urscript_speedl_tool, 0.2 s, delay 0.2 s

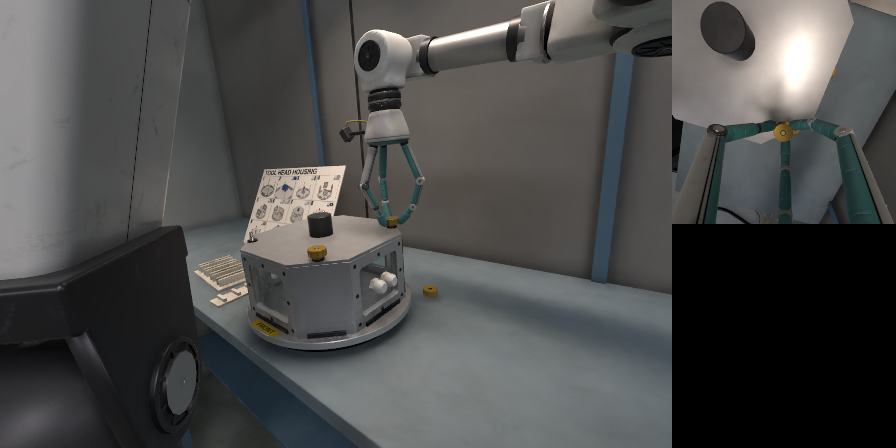R 95 151 592, 0 100 0, 83 0 56, 23, tips 0 -19 199, 15 7 199, -14 11 199. Base. Camera 328, -3 25 97, 99 10 0

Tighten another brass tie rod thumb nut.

speedl(in_tool([-0.002, 0.002, 0.001, 0.01, -0.01, 0.83]), a=5)
rq_move(243)
set_thumb([0.000, 0.011, -0.011])
set_index([-0.015, -0.005, -0.010])
set_middle([0.010, -0.010, -0.010])
set_base([0.000, 0.000, 0.00])
